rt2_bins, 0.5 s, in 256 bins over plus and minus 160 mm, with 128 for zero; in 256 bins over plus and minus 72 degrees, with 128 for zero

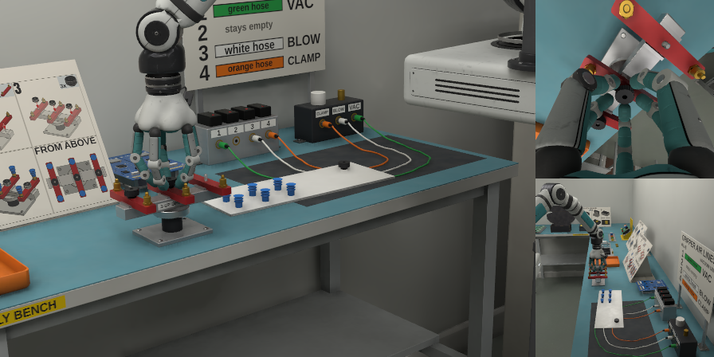R 483 446 981, 0 0 -100, -92 39 0, 31, tips 0 -23 147, 23 -7 146, 13 20 147, -14 19 147, -22 -8 146. Camera -722 1301 1399, 71 -64 -28, -67 -74 -3

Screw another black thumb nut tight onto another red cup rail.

0 128 128 128 128 128 215 205 128 128 128 128 128 128 128 128 128 128 128 128 128 128 128
